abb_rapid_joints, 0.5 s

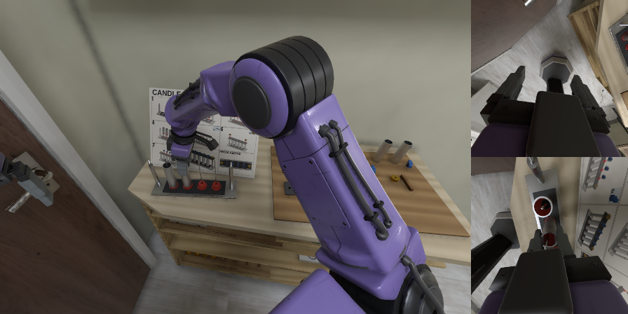R joints 142 -7 3 86 30 -57 -40, 583 -155 958, 10 14 -98, 80 -60 0, 29. L joints 158 14 23 90 5 -90 49, 511 186 1106, 0 0 -100, 0 -100 0, 94. Torso joints 705. Base. Head -34 43. Camera 119 -46 1426, 60 -41 -69, -56 -83 0
T_ROB_R: MoveAbsJ [142.1,-7.3,2.9,86.4,30.2,-57.5,-39.8], vmax, fine, tool0;
T_ROB_R: g_MoveTo 29.5;
T_ROB_L: MoveAbsJ [157.8,13.9,23.0,89.6,5.1,-89.7,49.4], vmax, fine, tool0;
T_ROB_L: g_MoveTo 94.0;
Set_torso [705.0];
Set_base [0.0,0.0,0.0];
Set_head [-34.1,43.4];

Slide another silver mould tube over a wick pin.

T_ROB_R: MoveAbsJ [141.5,-7.4,3.0,86.7,30.0,-56.3,-40.2], vmax, fine, tool0;
T_ROB_R: g_MoveTo 1.3;
